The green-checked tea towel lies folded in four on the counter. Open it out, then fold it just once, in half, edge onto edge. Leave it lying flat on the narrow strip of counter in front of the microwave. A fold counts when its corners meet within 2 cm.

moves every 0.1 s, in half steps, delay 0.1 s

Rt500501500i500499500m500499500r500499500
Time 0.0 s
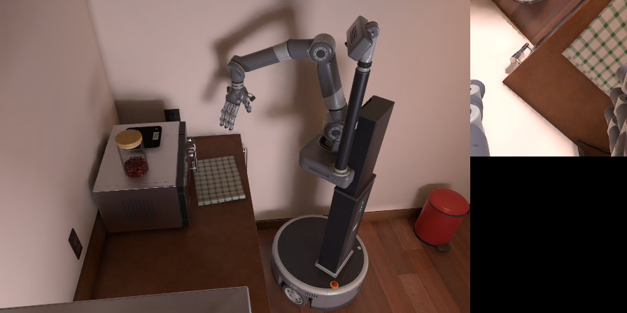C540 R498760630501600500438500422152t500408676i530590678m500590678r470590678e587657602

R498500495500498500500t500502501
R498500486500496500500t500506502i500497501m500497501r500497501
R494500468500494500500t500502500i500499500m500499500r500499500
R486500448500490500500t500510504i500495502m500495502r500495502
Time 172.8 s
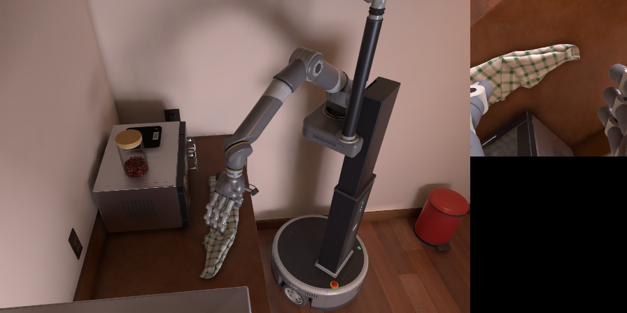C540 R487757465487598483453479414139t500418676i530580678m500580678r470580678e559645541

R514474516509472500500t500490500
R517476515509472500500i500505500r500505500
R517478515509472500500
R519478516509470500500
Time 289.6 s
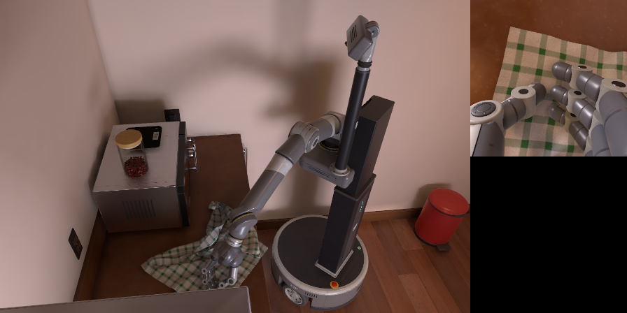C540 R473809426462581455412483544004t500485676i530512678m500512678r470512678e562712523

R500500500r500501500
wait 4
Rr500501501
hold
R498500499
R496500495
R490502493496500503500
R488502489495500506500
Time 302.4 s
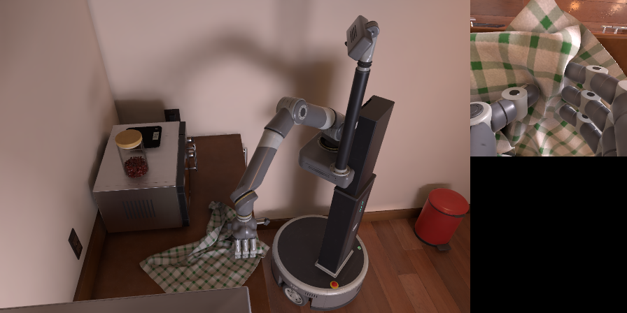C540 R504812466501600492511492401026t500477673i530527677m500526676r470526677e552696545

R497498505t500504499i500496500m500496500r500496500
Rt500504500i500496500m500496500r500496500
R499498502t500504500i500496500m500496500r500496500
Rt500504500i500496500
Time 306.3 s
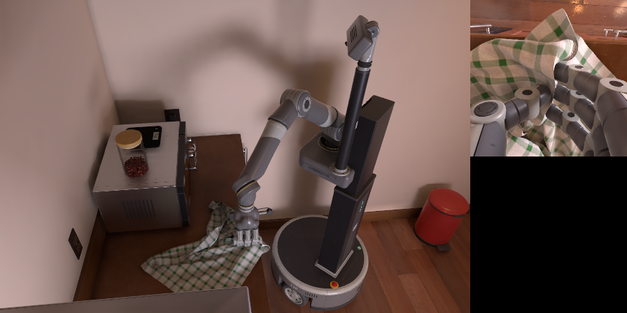C540 R506802470502600495511495401000t500491673i530508676m500514678r470507676e555689548

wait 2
Rt500507497i500498499r500499500
hold
Rt500506497
Rt500501499i500502501m500495498r500503501
Rt500495501i500507502m500499499r500507502
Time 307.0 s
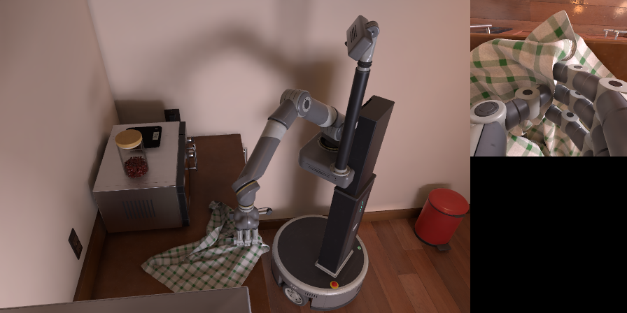C540 R506802470502600495511495401000t500491674i530507676m500514678r470506676e555689548

Rt500492502i500508502m500501500r500509502
Rt500492502
Rm500502500
Rt500498501
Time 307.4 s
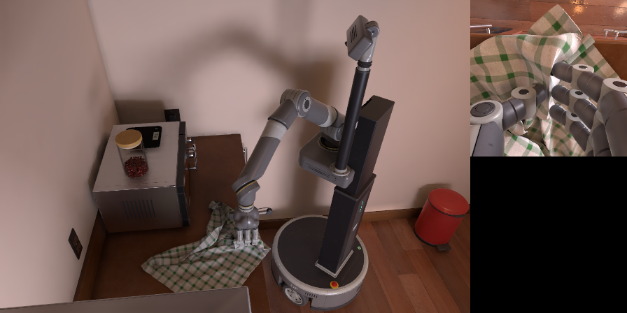C540 R506802470502600495511495401006t500485675i530514678m500514678r470514678e555689548

Ri500501500
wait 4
R501500498502500501500t500497500i500503500m500503500r500504500
R501502494504500502500t500496500i500504500m500504500
R499504488t500493500i500507500m500506500r500507500
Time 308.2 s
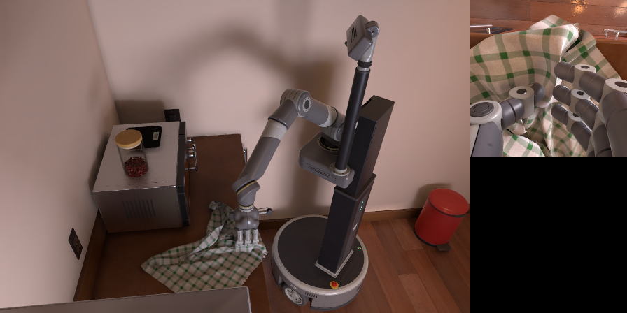C540 R506802470502600495511495401009t500483676i530515678m500515678r470515678e555689548

R497504487504500500500t500496500i500503500m500503500r500503500
R498504490t500493500i500507500m500507500r500507500
R500506491502500501500r500505500
R500508496502500501500
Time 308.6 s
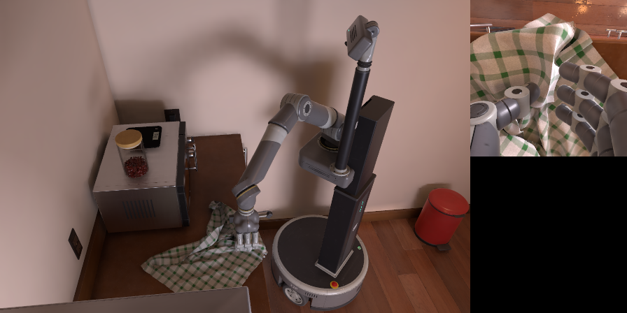C540 R506803467502600498511498401021t500477676i530521678m500521678r470521678e555692545

R499512497502500501500
R498518499502500501500
R501520498502500501500
R503518499
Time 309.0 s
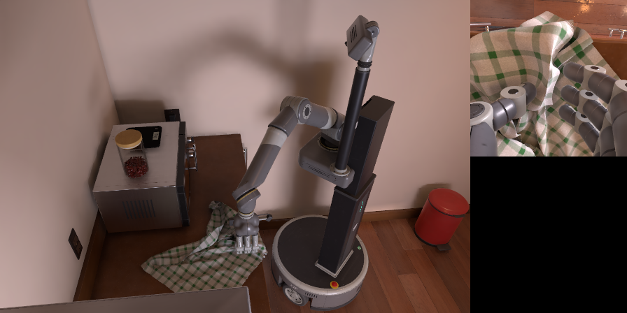C540 R506806467501600500511500401029t500473676i530525678m500525678r470525678e555694543

R503512499
R500506500
hold
hold
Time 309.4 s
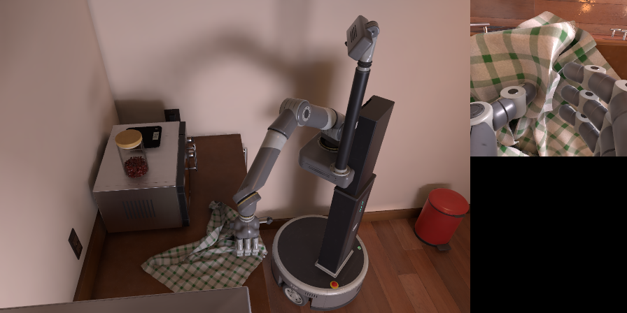C540 R506809466501600500511500401030t500473676i530526678m500526678r470526678e554696542

hold
Rt500502499i500499500r500499500
Rt500506498i500497499m500498499r500497499
Rt500502499i500499500m500499500r500499500
Rt500505498i500498499m500497499r500498499
Rt500508498i500496499m500496499r500496499
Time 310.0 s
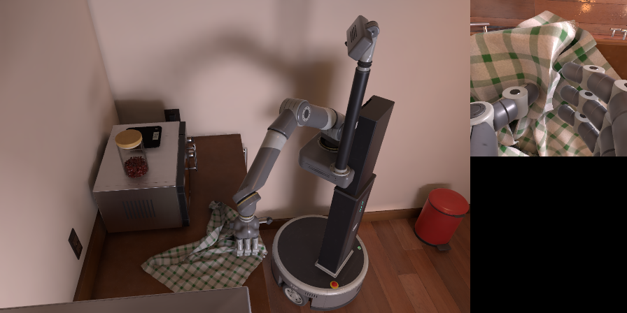C540 R506809466501600500511500401025t500476675i530524678m500525677r470524678e554696542

Rt500510497i500495499m500495499r500495499
Rm500496499
Rt500494502i500501501m500501501r500501501
Rt500494503m500503501
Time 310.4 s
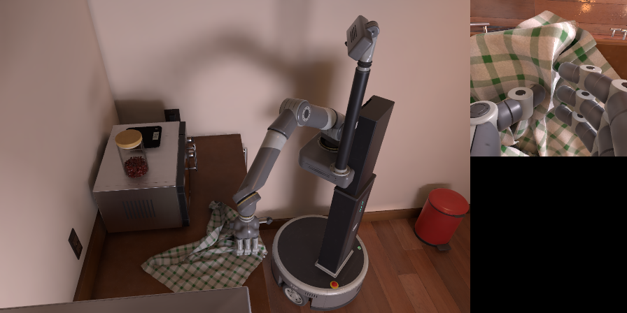C540 R506809466501600500511500401012t500484672i530520677m500520677r470520677e554696542

Rt500497502i500501501m500501501r500501501
Rt500498502i500498501m500498501r500498501
Rt500501500i500499500m500499500r500499500
Rt500506498i500496499m500497499r500496499
Rt500499500i500499500m500499500r500499500
Rt500499500m500501500
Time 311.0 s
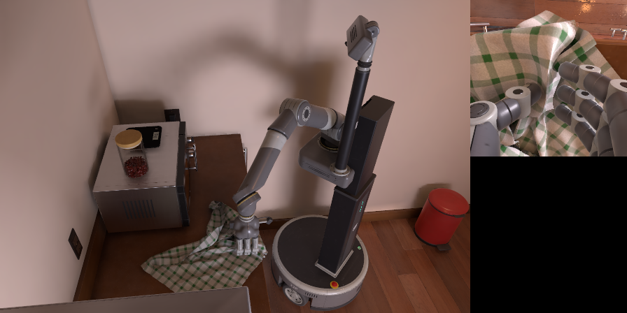C540 R506809466501600500511500401018t500479675i530520678m500521678r470520678e554696542

Rt500501500i500499500m500499500r500499500
Rt500498501i500501500m500501500r500499500
Rt500503499i500498499m500498499r500498499
Rt500507498i500496499m500496499r500496499
Rt500510496i500494498m500495498r500495498
Rt500508497m500496499
Rt500495502i500502501m500503501r500502501
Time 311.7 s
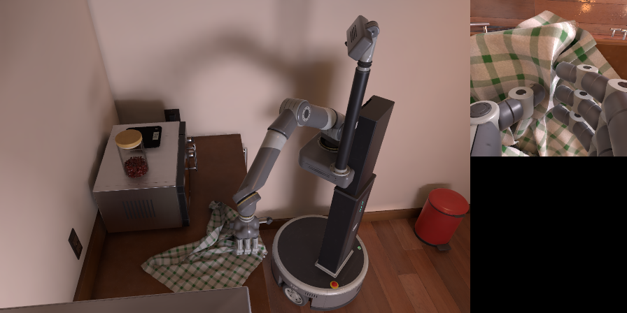C540 R506809466501600500511500401009t500485673i530516677m500517677r470516677e554696542

Rt500497502i500501501m500502501r500501501
Rt500501500i500499500m500499500r500499500
Rt500507498i500496499m500496499r500496499
Rt500496502i500501501m500500501r500501501
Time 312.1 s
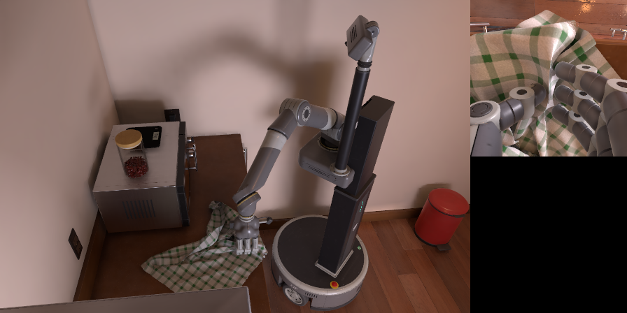C540 R506809466501600500511500401009t500485674i530515677m500518677r470515677e554696542

Rt500497503i500500502m500499502r500499502
Rm500499502
Rt500502501i500496500m500496500r500496500
Rt500504501i500494500m500494500r500494500
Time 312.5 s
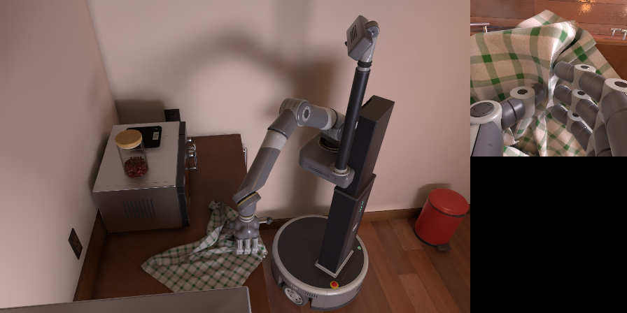C540 R506809466501600500511500401008t500484676i530515678m500516678r470514679e554696542

Rt500505500i500494500m500494500r500494500
Rt500505500i500495500m500495500r500494500
Rt500506500i500494500m500494500r500494500
Ri500494499m500493499r500494499
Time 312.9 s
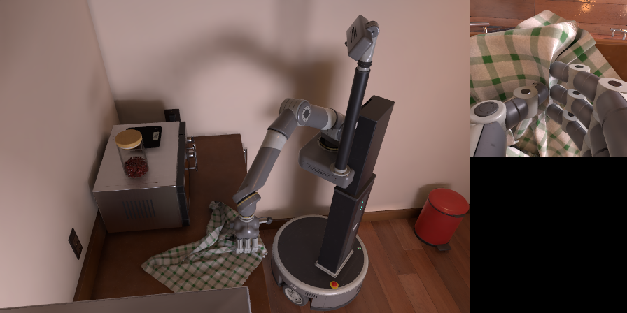C540 R506809466501600500511500401001t500487676i530509678m500511679r470508679e554696542

Rt500503499i500499500m500497499r500498500
Rt500509496i500497498m500493497r500496498
Rt500514494i500495498m500490496r500495498
Rt500516493i500494497m500489496r500494497
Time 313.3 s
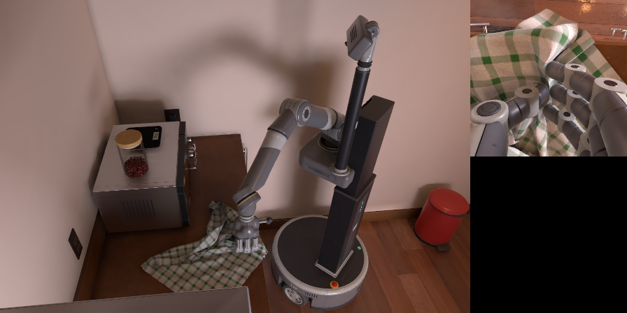C540 R506809466501600500511500401000t500488677i530505678m500511680r470503678e554696542

hold
Ri500497499
hold
hold
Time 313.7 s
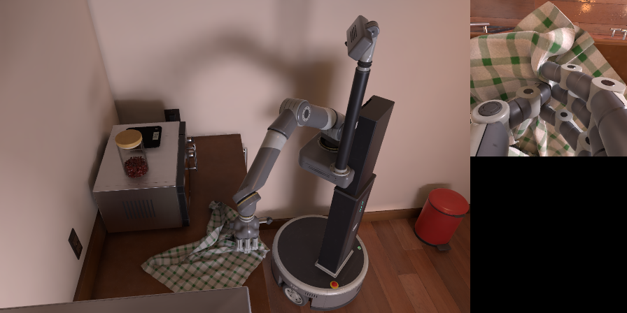C540 R506809466501600500511500401000t500490677i530499676m500513680r470498676e554696542

R501494503503500499500
R503488504
R504480505
R506472505500502500500
R508466506
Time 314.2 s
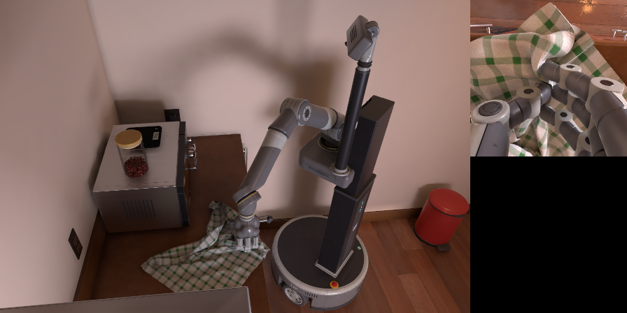C540 R506807467501600501511501401000t500490677i530499676m500513680r470498675e555695542

R510466507
R508472506
R504480505
R502488501
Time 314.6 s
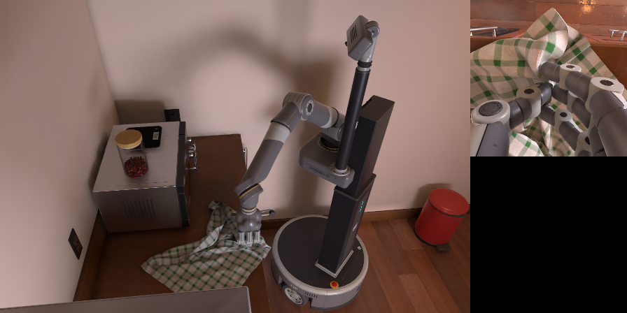C540 R508800469501600501511501401000t500491677i530499676m500513680r470498675e557690545

R502494501
hold
hold
hold
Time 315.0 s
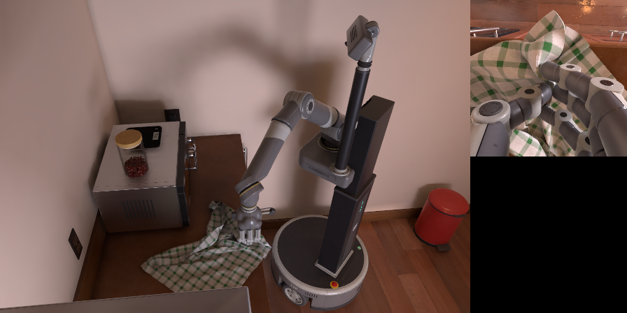C540 R508798469501600501511501401000t500491676i530499676m500514680r470498675e558689545

Rm500486495
R500500500
hold
hold
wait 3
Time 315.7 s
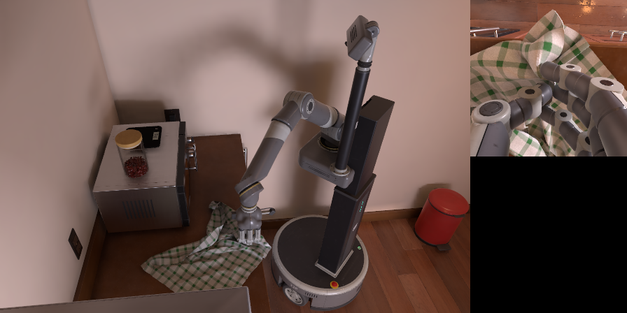C540 R508798469501600501511501401000t500492676i530499676m500514681r470498675e558689545

hold
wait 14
R507496504498496499500
R514490507498494499500
R524484515500492500500
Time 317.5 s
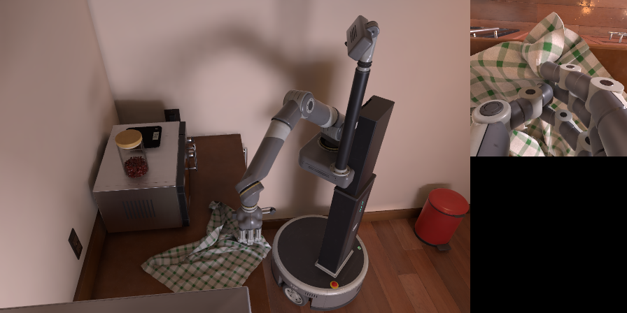C540 R509798469501600501512500401000t500493676i530499676m500515681r470498675e558689546

R533480519500488500500
R539478525500486500500
R543476531500484500500
R546478533500482500500
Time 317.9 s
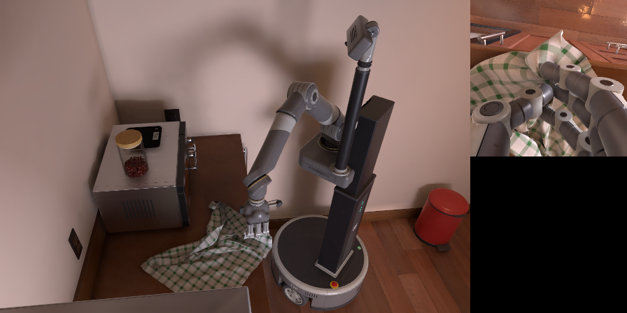C540 R516794473501600501520500402000t500493676i530499676m500515681r470498675e562682550

R546482533501482498500
R544486532501484498500
R541490530501484498500
R538496531501484498500
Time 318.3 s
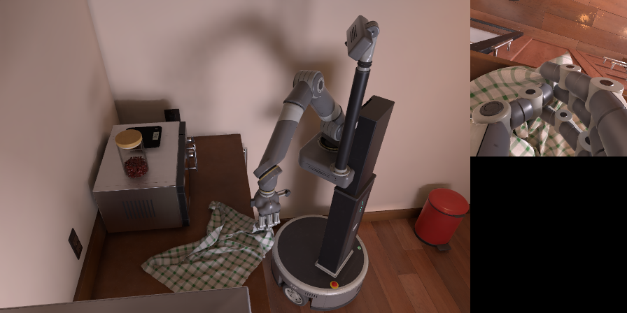C540 R527790481501600500534500406000t500493675i530499676m500515681r470498675e568674558

R536504534500484500500
R538512540500482500500
R541514543503480499500
R541520546503478499500
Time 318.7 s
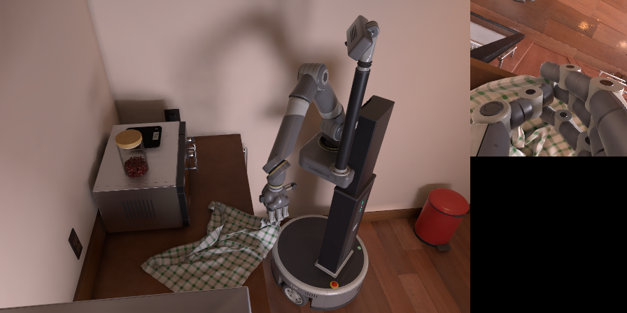C540 R534791488501600500545500411000t500493675i530499676m500515681r470498675e572668563

R542526544500478500500
R541526543500480500500
R539524543501480498500t500510495
R535526541501482498500
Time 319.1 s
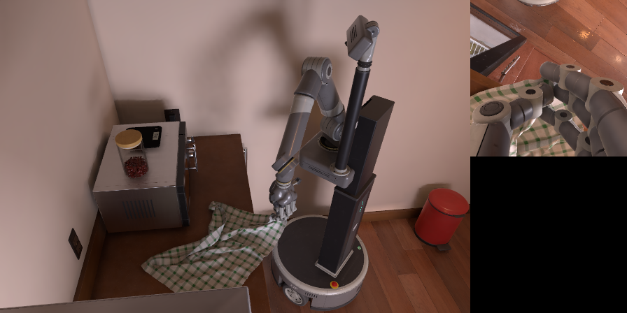C540 R544796498500600501559501419000t500493675i530499676m500515681r470498675e576665568

R533526537500484500500
R529524531500484500500e513492505
R523518525501488498500
R515512519501492498500
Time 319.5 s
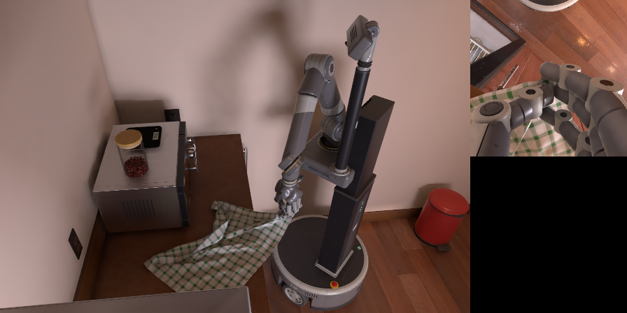C540 R551802506500600501570500428000t500493675i530499676m500515681r470498675e579663571

R507510513500494500500
hold
hold
R500500500
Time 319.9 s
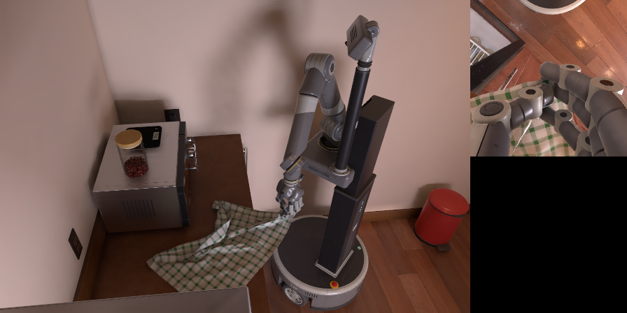C540 R553804509501600501573500431000t500493675i530499676m500515681r470498675e579662571

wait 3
R499510502
R499522502
R498536504
R500544504
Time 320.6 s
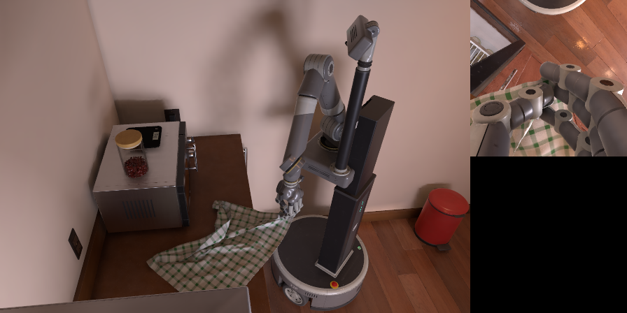C540 R553806509501600501573500432000t500493675i530499676m500515681r470498675e578663570

R501550503
R502552501
R504544500
R506534501
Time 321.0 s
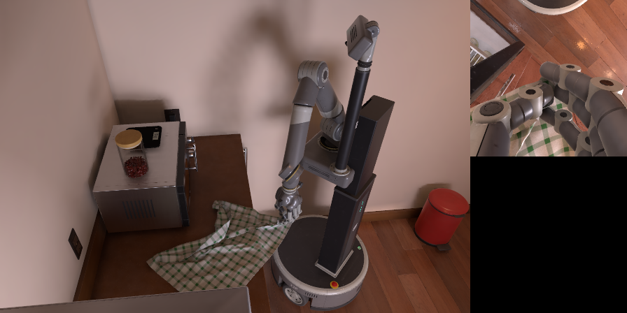C540 R553817510501600502573500431000t500493675i530499676m500515681r470498675e572668565

R504522502t500505497i500504501m500489495r500504501
R504512500t500500499i500507502m500491496r500508502
R505510496t500487501i500518503m500502497r500518503
R506510497t500494501i500509502m500494497r500509502
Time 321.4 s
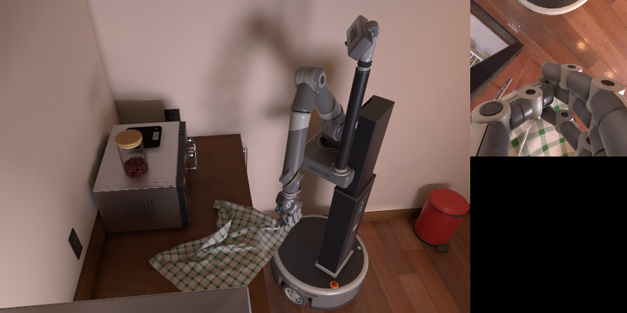C540 R554823510501600501573500431000t500493675i530501676m500515681r470501676e569671562

R505506496t500486501i500513501m500504497r500513501
R503502495500502500500t500483500i500516500m500513499r500516500
R502488492500504500500t500482500i500517500m500518500r500518500
R501472489500506500500i500514500r500514500
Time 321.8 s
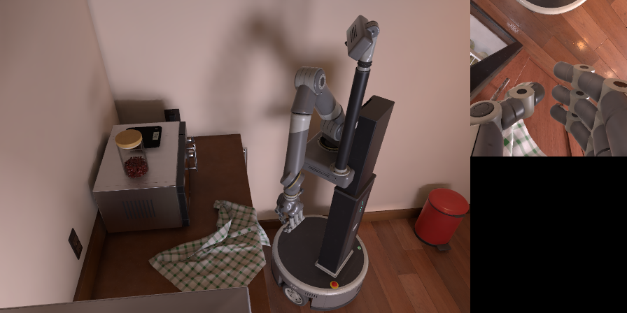C540 R555824509501600501572500431013t500480676i530517678m500517677r470516678e569671560

R499452488499510502500i500507500
R498436486500516500500
R498428481500520500500
R498428479500522500500
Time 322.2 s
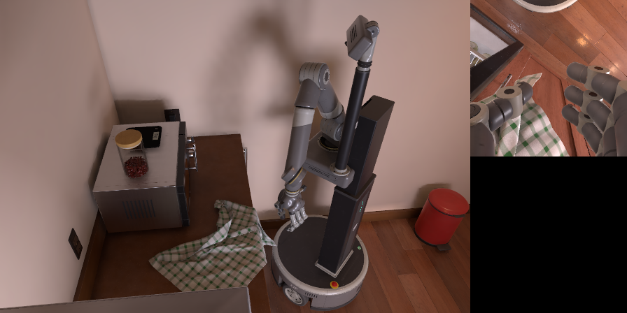C540 R555814506500600501567500425039t500468676i530530678m500530678r470530678e574667564

R496434478501522498500
R492444480501522498500
R486460479500522500500
R481472476500524500500
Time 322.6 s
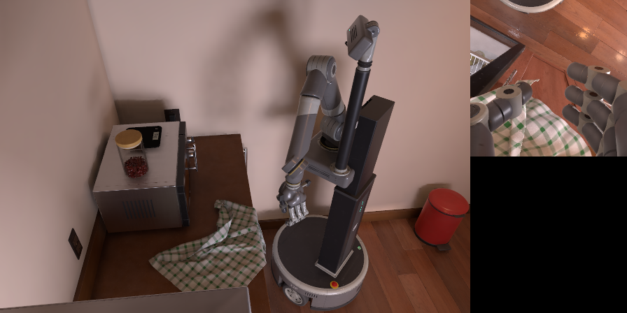C540 R554800501501600501553500415040t500467676i530530678m500531678r470530678e581663568

R476474472501526498500
R469474468500528500500
R461476466500532500500
R457478466500534500500
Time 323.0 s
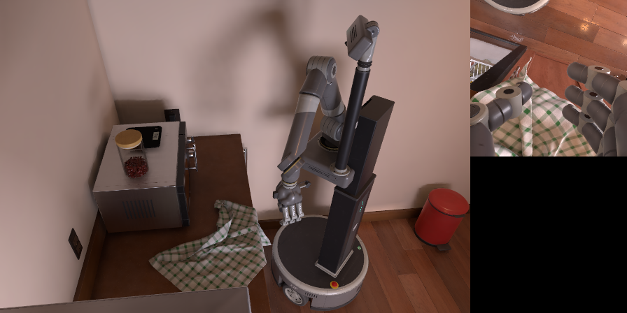C540 R548794495501600501535500406040t500467676i530530678m500531678r470530678e580663567

R448478466500534500500e488516476
R444478464500536500500
R443476462500536500500
R441476463499536502500
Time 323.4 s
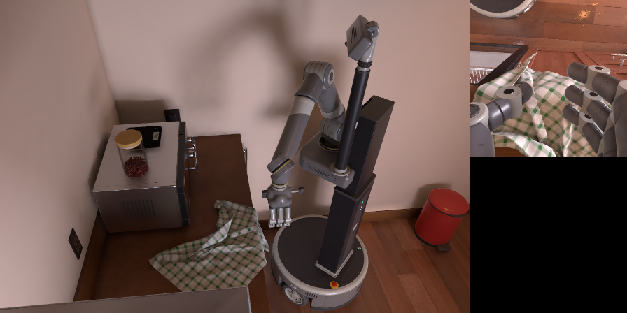C540 R537789487502600501509501400040t500467676i530530678m500531678r470530678e577667561

R442478463499534502500
R447480464499534502500
R450484463500532500500
R449484464500530500500
